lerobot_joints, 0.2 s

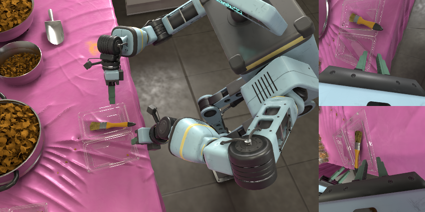R joints 81 11 -35 90 -123 90 47, 590 -14 804, 16 57 -81, 4 -82 -57, 27. L joints -24 136 36 124 -128 29 8, 526 186 801, 48 -33 -81, -87 -4 -49, 27. Torso joints 305. Camera 576 702 1826, -13 -53 -84, -97 23 0
{"right_j1.pos": 80.5, "right_j2.pos": 10.8, "right_j3.pos": -34.7, "right_j4.pos": 89.8, "right_j5.pos": -123.4, "right_j6.pos": 90.4, "right_j7.pos": 47.1, "right_grip.pos": 24, "left_j1.pos": -23.8, "left_j2.pos": 135.8, "left_j3.pos": 35.8, "left_j4.pos": 124.5, "left_j5.pos": -127.9, "left_j6.pos": 28.8, "left_j7.pos": 8.2, "left_grip.pos": 25, "t1.pos": 305.2}

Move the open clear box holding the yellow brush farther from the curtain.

{"right_j1.pos": 79.1, "right_j2.pos": 8.8, "right_j3.pos": -34.8, "right_j4.pos": 87.5, "right_j5.pos": -126.0, "right_j6.pos": 88.7, "right_j7.pos": 45.9, "right_grip.pos": 24, "left_j1.pos": -29.8, "left_j2.pos": 136.0, "left_j3.pos": 40.0, "left_j4.pos": 121.5, "left_j5.pos": -128.9, "left_j6.pos": 30.4, "left_j7.pos": 6.4, "left_grip.pos": 25, "t1.pos": 306.3}
